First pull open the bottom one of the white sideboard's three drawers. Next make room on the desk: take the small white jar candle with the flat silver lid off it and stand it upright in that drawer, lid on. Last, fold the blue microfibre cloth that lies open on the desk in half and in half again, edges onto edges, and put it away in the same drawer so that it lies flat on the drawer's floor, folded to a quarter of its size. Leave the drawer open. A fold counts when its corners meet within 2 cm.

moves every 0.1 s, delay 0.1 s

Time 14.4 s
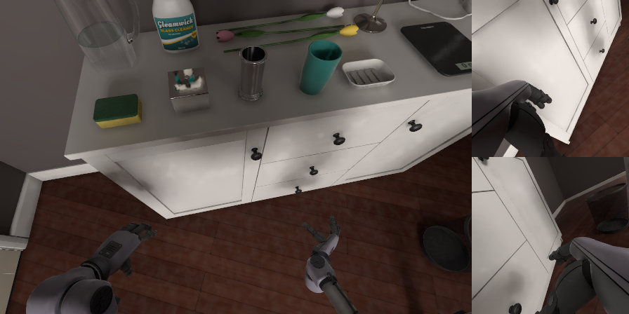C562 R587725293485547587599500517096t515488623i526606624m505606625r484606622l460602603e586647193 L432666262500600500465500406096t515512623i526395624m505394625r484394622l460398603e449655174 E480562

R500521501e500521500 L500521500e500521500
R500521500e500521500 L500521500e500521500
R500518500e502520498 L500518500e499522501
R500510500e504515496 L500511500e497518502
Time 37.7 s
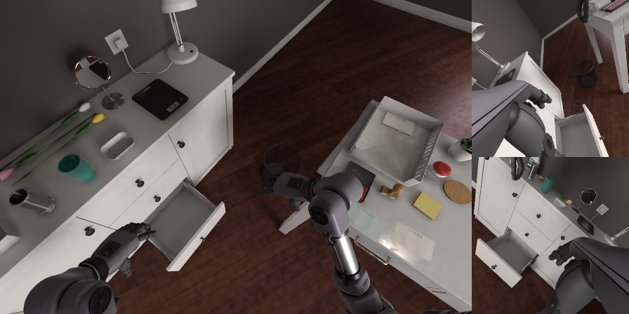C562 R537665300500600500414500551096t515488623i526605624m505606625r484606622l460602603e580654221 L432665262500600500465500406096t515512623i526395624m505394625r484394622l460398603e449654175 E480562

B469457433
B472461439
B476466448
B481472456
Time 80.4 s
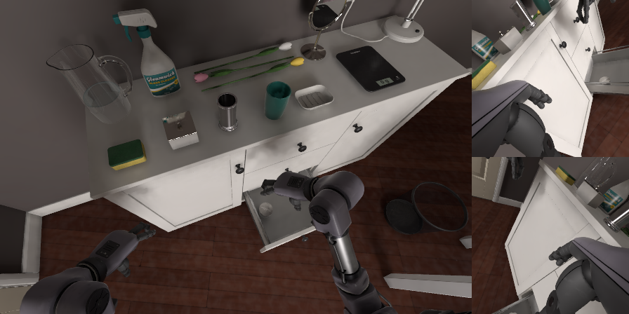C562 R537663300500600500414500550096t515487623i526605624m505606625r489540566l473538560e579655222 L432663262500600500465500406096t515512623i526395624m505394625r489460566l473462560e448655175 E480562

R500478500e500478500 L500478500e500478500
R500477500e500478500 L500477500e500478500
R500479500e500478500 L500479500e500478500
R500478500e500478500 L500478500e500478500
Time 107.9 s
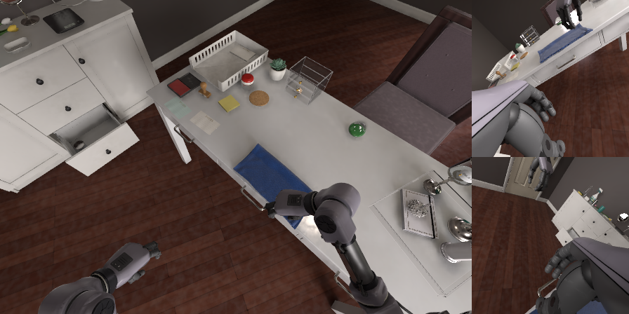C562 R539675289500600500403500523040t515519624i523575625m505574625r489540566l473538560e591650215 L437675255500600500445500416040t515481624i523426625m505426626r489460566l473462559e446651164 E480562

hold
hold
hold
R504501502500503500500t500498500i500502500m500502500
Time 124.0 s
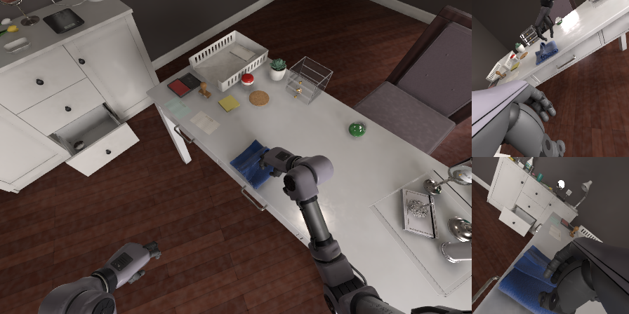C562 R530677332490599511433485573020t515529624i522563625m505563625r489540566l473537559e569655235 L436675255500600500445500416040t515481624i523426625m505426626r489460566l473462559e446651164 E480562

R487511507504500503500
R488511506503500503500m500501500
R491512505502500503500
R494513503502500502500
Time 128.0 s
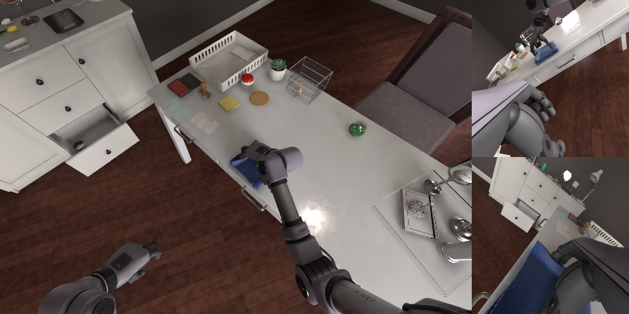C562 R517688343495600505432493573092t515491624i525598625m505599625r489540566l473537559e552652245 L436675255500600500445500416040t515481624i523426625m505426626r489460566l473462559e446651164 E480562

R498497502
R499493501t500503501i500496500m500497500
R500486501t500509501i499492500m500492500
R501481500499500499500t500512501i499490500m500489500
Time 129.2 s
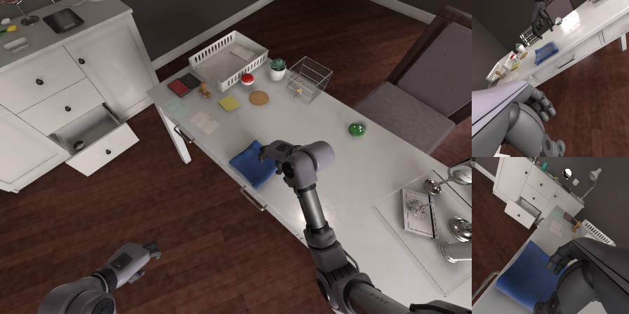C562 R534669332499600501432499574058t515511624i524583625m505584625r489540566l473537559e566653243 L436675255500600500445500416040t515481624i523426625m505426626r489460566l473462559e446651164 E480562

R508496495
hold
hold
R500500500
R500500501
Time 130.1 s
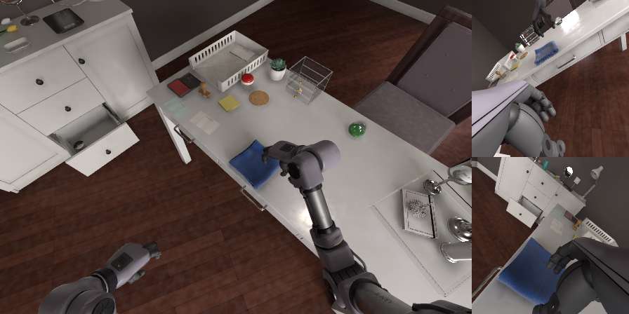C562 R536669331500600500432500573060t515509625i524584625m505584625r489540566l473537560e570653243 L436675255500600500445500416040t515481624i523426625m505426626r489460566l473462559e446651164 E480562

R476526527500498500500
R475527528501498500500
R479525524501498500500
R484524518
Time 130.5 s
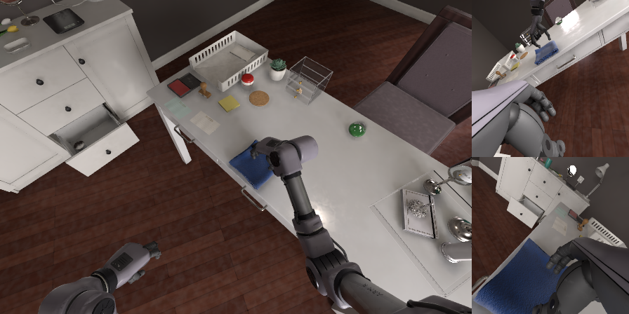C562 R527679341500600499430500572060t515509625i524584625m505584625r489540566l473537560e560652250 L436675255500600500445500416040t515481624i523426625m505426626r489460566l473462559e446651164 E480562

R491520511
R495517505
R499512502
R500508500
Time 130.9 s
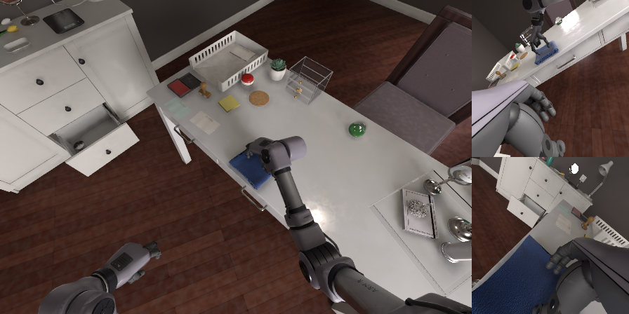C562 R522689347500600499429500571060t515509625i524584625m505584625r489540566l473537560e555650253 L436675255500600500445500416040t515481624i523426625m505426626r489460566l473462559e446651164 E480562

R500504500
Ri500501500
Rt500501500
hold
Rm500501501
R500501499500499500500
hold
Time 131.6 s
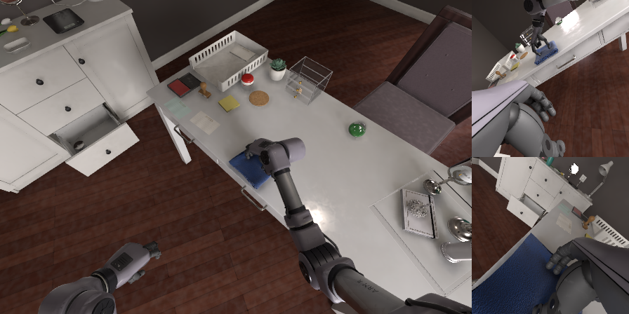C562 R522690347500600500429500571060t515509625i524584625m505584625r489540566l473537560e555650253 L436675255500600500445500416040t515481624i523426625m505426626r489460566l473462559e446651164 E480562

R499502496500497500500m500502500
R497502493500494500500i500501500
R495502490500491500500i500501500
R494501489499489500500
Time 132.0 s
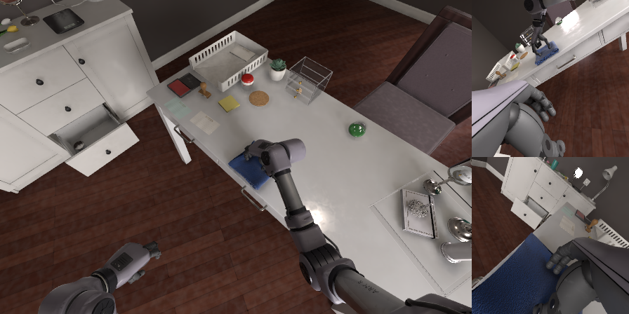C562 R521690345500600501425499566060t515510625i524585625m505585625r489540566l473537560e555651252 L436675255500600500445500416040t515481624i523426625m505426626r489460566l473462559e446651164 E480562

R494501488499488500500t500499499
R494501488500488500500
R494502488500489500500
R495501489499490500500
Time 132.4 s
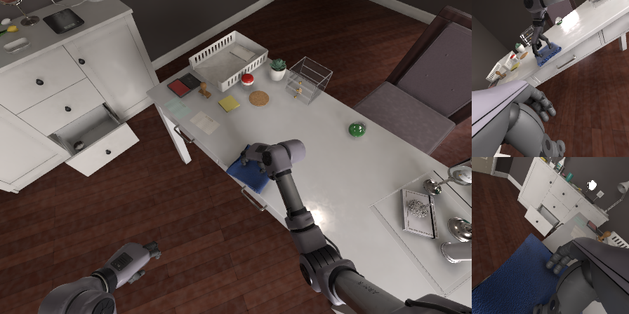C562 R519690341500600501415499553060t515510624i524585625m505585625r489540566l473537560e555651252 L436675255500600500445500416040t515481624i523426625m505426626r489460566l473462559e446651164 E480562

R496497491499493500500
R498493495499496500500t501499501m500500499
R499485497499498500500
R501476499i500499500m500499500
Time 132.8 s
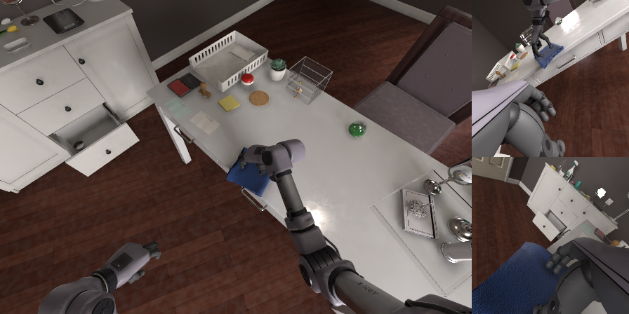C562 R517688338500600500411500546061t515509624i524585625m505585625r489540566l473537560e555651251 L436675255500600500445500416040t515481624i523426625m505426626r489460566l473462559e446651164 E480562

R505469497500501500500
R510467493500502500500
R517467488500504500500
R522470485500505500500
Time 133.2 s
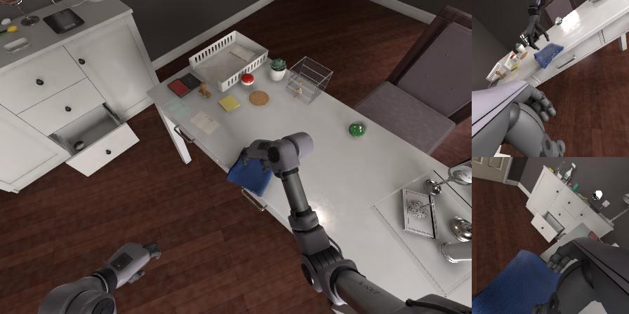C562 R519677337500600500412500547061t515509625i524584625m505584625r489540566l473537560e556651252 L436675255500600500445500416040t515481624i523426625m505426626r489460566l473462559e446651164 E480562

R520477486499505500500
R514485490499503500500
R507492496499502500500
R502497499
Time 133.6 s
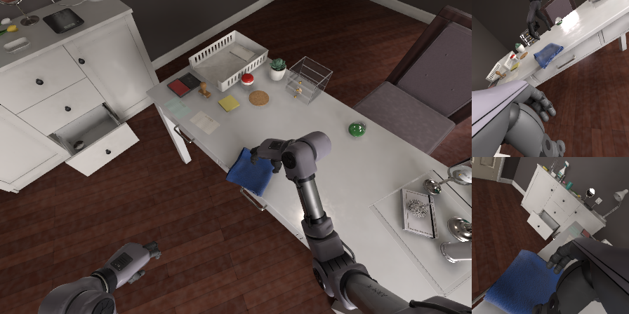C562 R527667331500600500415500553060t515509625i524584625m505584625r489540566l473537560e564652249 L436675255500600500445500416040t515481624i523426625m505426626r489460566l473462559e446651164 E480562

hold
R500500500
R501500499 Lt500502500i500498500m500498500
R502500494 Lt500505500i501494500m500494500
R504500487 Lt500502500i500498500m500498500
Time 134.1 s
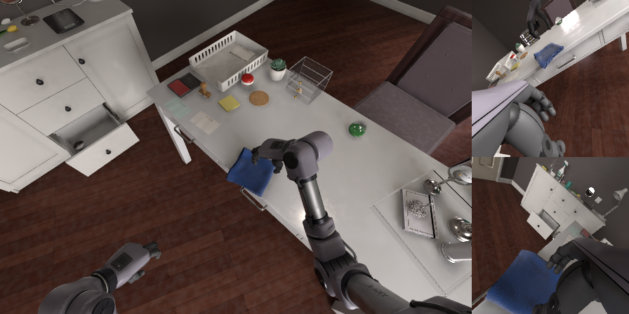C562 R528666331500600500415500553060t515509625i524584625m505584625r489540566l473537560e565652249 L436675255500600500445500416042t515482624i523425625m505425626r489460566l473462559e446651164 E480562

R507499476500499500500 Lt500503500i500497500m500497499
R510498467
R512498460500499500500 Lt500505500i500495500m500495500
R513499457500499500500 Lt500501500i500499500m500499500
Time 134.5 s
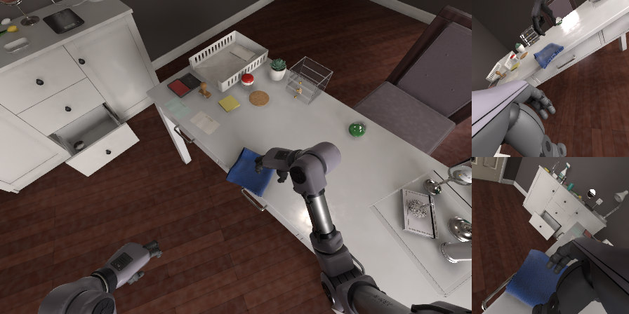C562 R531666320500600500415500552060t515509625i524584625m505584625r489540566l473537560e569654241 L436675255500600500445500416049t515485624i523421625m505421625r489460566l473462559e446651164 E480562

R513499459 Lt500504500i500496500m500496500
R512498463499498500500 Lt500506500i501494500m500494500
R509498471 Lt500510500i501491500m500491500
R506499481 Lt500511500i501490500m500490500
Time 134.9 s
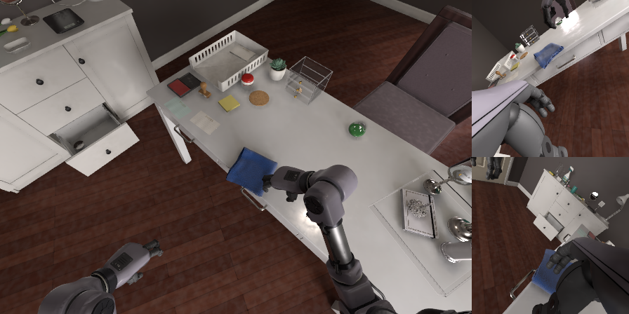C562 R536665303500600500414500551060t515509625i524584625m505584625r489540566l473537560e577654226 L436675255500600500445500416061t515491624i524415625m505415625r489460566l473462559e446651164 E480562

R502500491 Lm500492500
hold
hold
Li500499500
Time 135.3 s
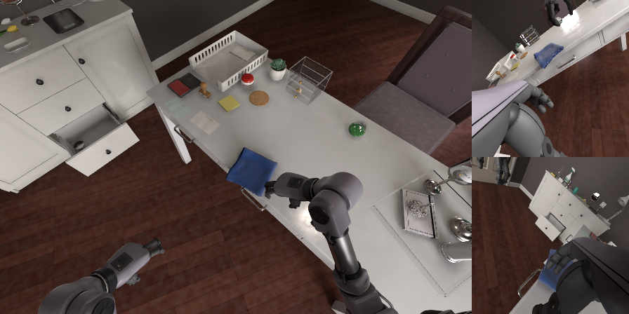C562 R537665300500600500414500550060t515509625i524584625m505584625r489540566l473537560e580654222 L436675255500600500445500416079t515500624i525407625m505406625r489460566l473462559e446651164 E480562

B500500499
B500500493
B500499482
B500499469
R501500500 B500498457
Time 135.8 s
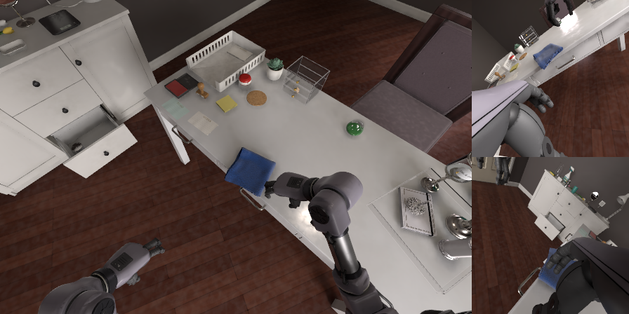C562 R537665300500600500414500550060t515509625i524584625m505584625r489540566l473537560e580654222 L436675255500600500445500416080t515501624i525406625m505405625r489460566l473462559e446651164 E480562

B500498445
B500497436
B500497429
B500496423
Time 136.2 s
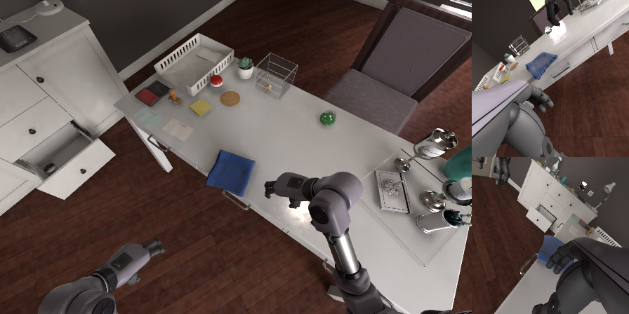C562 R537665300500600500414500550060t515509625i524584625m505584625r489540566l473537560e580653222 L436675255500600500445500416080t515501624i525406625m505405625r489460566l473462559e446651164 E480562

B500496420
B500496419
B500497423
B500497426
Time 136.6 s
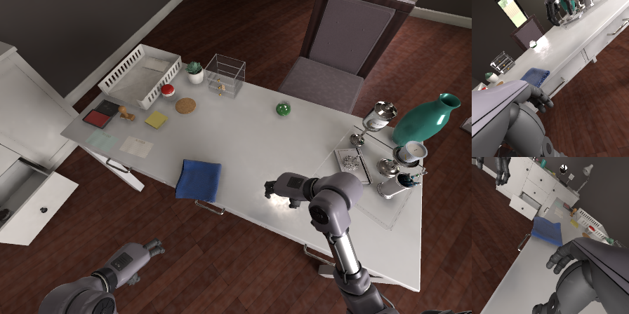C562 R537665300500600500414500550060t515509625i524584625m505584625r489540566l473537560e580653222 L436675255500600500445500416080t515501624i525406625m505405625r489460566l473462559e446651164 E480562

B500497433
B500498442
B500498452
B500498462
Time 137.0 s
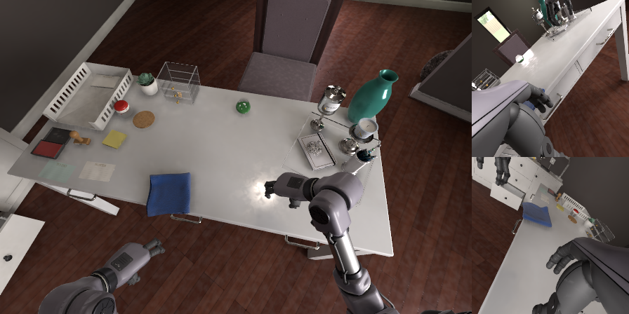C562 R537665300500600500414500550060t515509625i524584625m505584625r489540566l473537560e581653220 L436675255500600500445500416080t515501624i525406625m505405625r489460566l473462559e446651165 E480562

B500499476
B500500489
hold
hold
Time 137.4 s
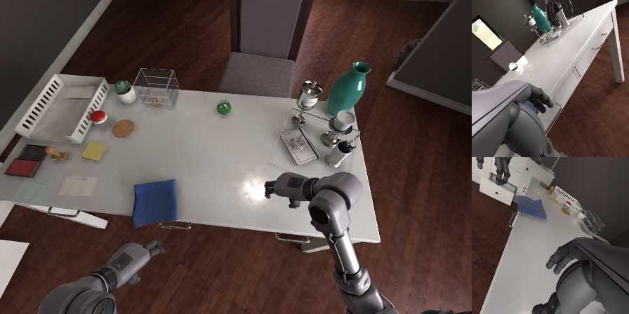C562 R537665300500600500414500550060t515509625i524584625m505584625r489540566l473537560e580653222 L437675255500600500445500416080t515501624i525406625m505405625r489460566l473462559e446651164 E480562

hold
hold
L496502502502500499500
L491504504505500497500
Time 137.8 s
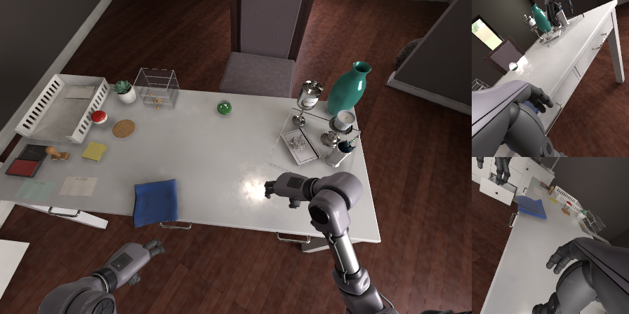C562 R537665300500600500414500550060t515509625i524584625m505584625r489540566l473537560e580654222 L436675255500600500445500416080t515501624i525406625m505405625r489460566l473462559e446651164 E480562

L484507506509501494500
L478510509512501492500
L474512510514501490500
L473513512515501489500
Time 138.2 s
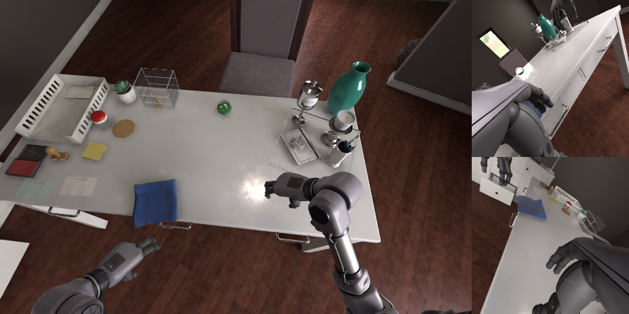C562 R537665300500600500414500550060t515509625i524584625m505584625r489540566l473537560e580653222 L431678258507599511445513418080t515501624i525406625m505405625r489460566l473462559e429643156 E480562

L473513512515500489500
L472514512516500490500
L471514512516500490500
L471514512515500490500
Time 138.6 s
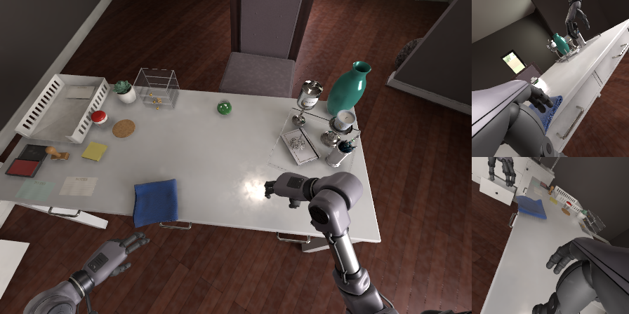C562 R537665300500600500414500550060t515509625i524584625m505584625r489540566l473537560e580653222 L421683264522593531447538424080t515501624i525406625m505405625r489460566l473462559e411632154 E480562

L472513513515500490500
L473514513515501489500
L479515513515501490500
L485518513516500490500
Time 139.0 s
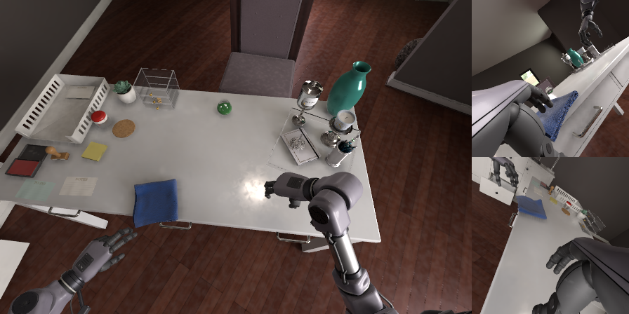C562 R537665300500600500414500550060t515509625i524584625m505584625r489540566l473537560e580654222 L409688269535580549454560434080t515501624i525406625m505405625r489460566l473462559e406633163 E480562

L495520511515500490500
L502521510513500490500
L504517508510500493500
L503511505506500496500
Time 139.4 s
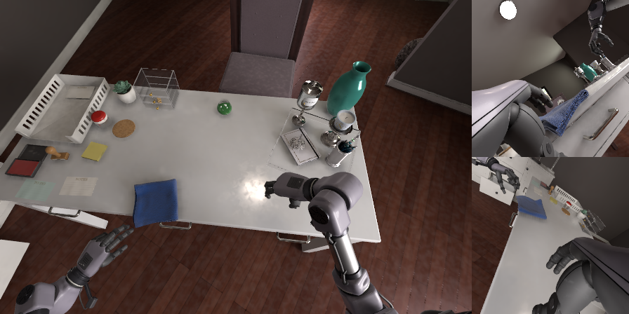C562 R537665300500600500414500550060t515509625i524584625m505584625r489540566l473537560e580654222 L406695275546562564464579450080t515501624i525406625m505405625r489460566l473462559e410640179 E480562

L501506501
L501503500500500499500
hold
L500500500500500500500
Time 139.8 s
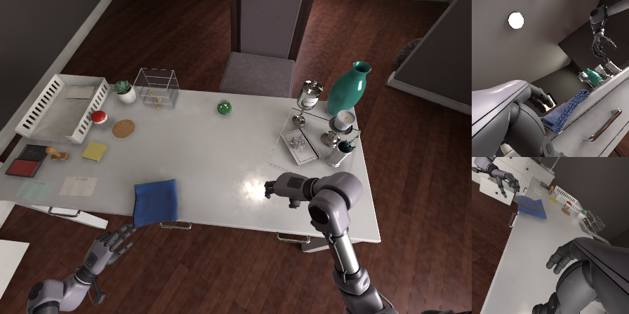C562 R537665300500600500414500550060t515509625i524584625m505584625r489540566l473537560e580654222 L408698276548556568468583454080t515501624i525406625m505405625r489460566l473462559e412642185 E480562

hold
hold
L502500503
L505500508
L510500515
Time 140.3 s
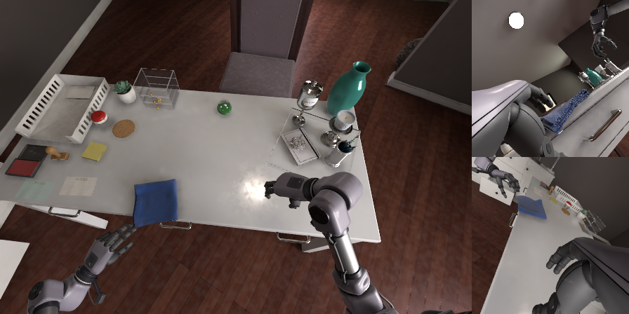C562 R537665300500600500414500550060t515509625i524584625m505584625r489540566l473537560e580653222 L408698276548556568468583454080t515501624i525406625m505405625r489460566l473462559e412642186 E480562

L513500521
L515500524
L515500524t500497500i500503500m500502500
L514499521t500494500i499506500m500505500
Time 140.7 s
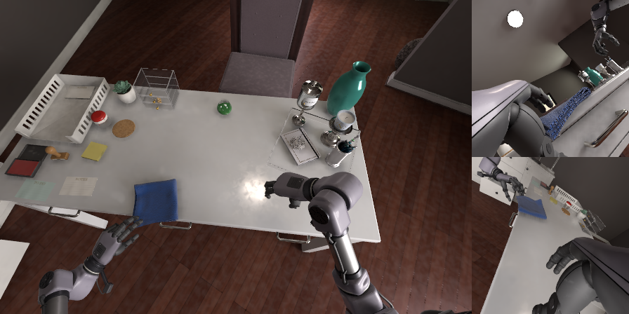C562 R537665300500600500414500550060t515509625i524584625m505584625r489540566l473537560e580654222 L413698284548556568468583455080t515501624i525406625m505405625r489460566l473462559e415644190 E480562

L512499518t500494500m500505500
L509498514t500494500i499506500m500505500
L507498510t500494500i499506500m500505500
L503498505t500495500i499506500m500505500
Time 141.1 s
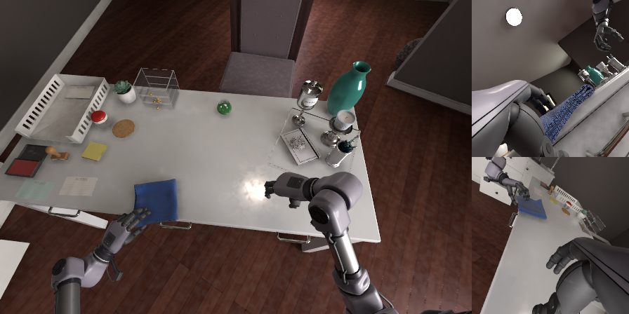C562 R537665300500600500414500550060t515509625i524584625m505584625r489540566l473537560e580654222 L418698292548556568468583454068t515494624i524412625m505411625r489460566l473462559e419645195 E480562

L501498501t500495500i499505500m500505500
L499498499t500495500i500505500m500505500
L499498498i500505500m500505500
L499498498t500496500i500505500m500505500
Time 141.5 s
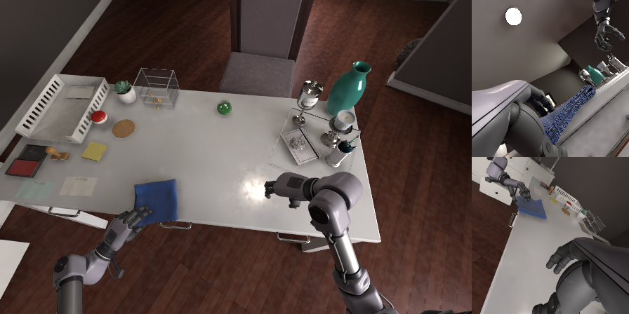C562 R537665300500600500414500550060t515509625i524584625m505584625r489540566l473537560e580654222 L419697293548556568468583454055t515488624i524419625m505417625r489460566l473462559e419645195 E480562

L499498498t500496500i500505500m500505500
L499498498t500496500i500505500m500505500
L499498499t500496500i500505500m500505500
L499498499t500496500i500505500m500505500
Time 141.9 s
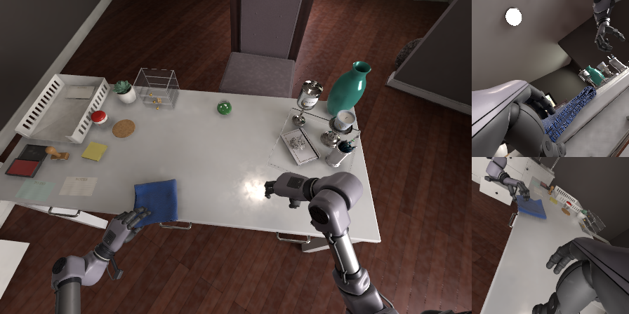C562 R537665300500600500414500550060t515509625i524584625m505584625r489540566l473537560e580654222 L418696292548556568468583454044t515483624i523425625m505423625r489460566l473462559e419645193 E480562

L499497498t500496500i500505500m500505500
L499498498t500496500i500505500m500505500
L499498498t500496500i500505500m500505500
L499498499t500496500i499505500m500505500
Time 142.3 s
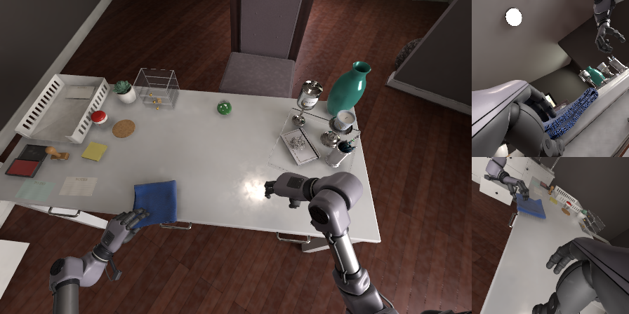C562 R537665300500600500414500550060t515509625i524584625m505584625r489540566l473537560e580654222 L418695292548556568468583454034t515479624i523430625m505429625r489460566l473462559e418645192 E480562

L499498499t500496500i499506500m500505500
L499498499t500496500i499506500m500505500
L499498498t500496500i499506500m500505500
L498498498t500496500i499507500m500506500
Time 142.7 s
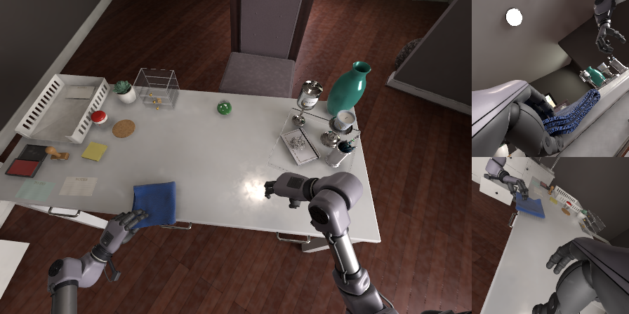C562 R537665300500600500414500550060t515509625i524584625m505584625r489540566l473537560e580654222 L417694291548556568468583454024t515474624i522436626m505434626r489460566l473462559e418645191 E480562

L498498498t500496500i499507499m500506499
Lt500495500i499508499m500506499
L500499499t500495500i499507499m500506499
L500500499t500495500i499506500m500505500
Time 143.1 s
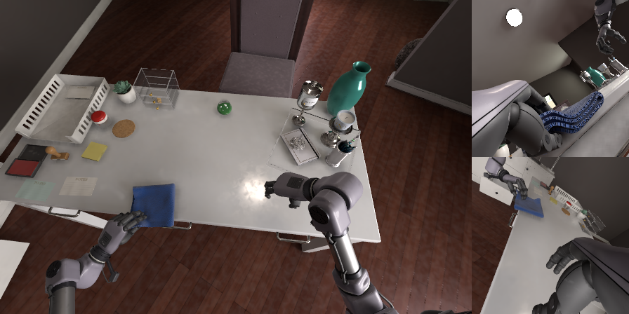C562 R537665300500600500414500550060t515509625i524584625m505584625r489540566l473537560e580654222 L417693291548556568468583454014t515470624i521443626m505440625r489460566l473462559e417645190 E480562

L500501499t500494500i499507499m500505500
L499502499t500493499i499509498m500506499
Lt500496499i500505499m500507499
Lm500508499
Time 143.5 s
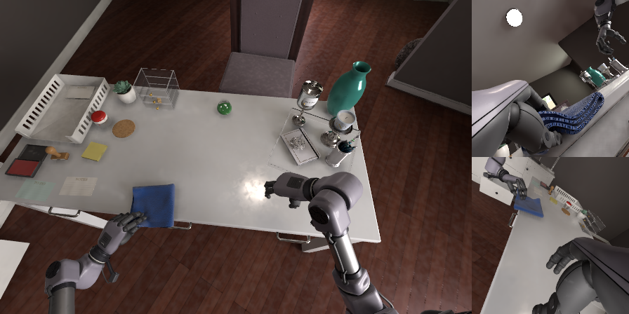C562 R537665300500600500414500550060t515509625i524584625m505584625r489540566l473537560e580654222 L417693290548556568468583455010t515469626i521446627m505443627r489460566l473462559e417645190 E480562

L500502500t500489498i499507498m500505498
Lt501483496i499509497m500506496r500500498l500500498
Lt501479494i499511496m500508495r500500497
Lm500509495l500500497
Li499512496r500500497
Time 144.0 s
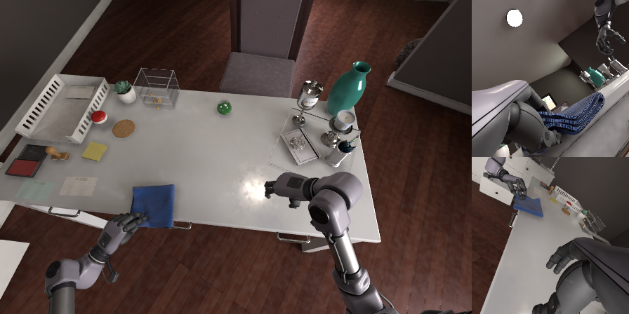C562 R537665300500600500414500550060t515509625i524584625m505584625r489540566l473537560e580654222 L417693290548556568468583455007t515468625i521447627m505445627r489460564l473462557e417645190 E480562

Lr500500497l500500498
Ll500500498
Lr500500497l500500498
Ll500499498
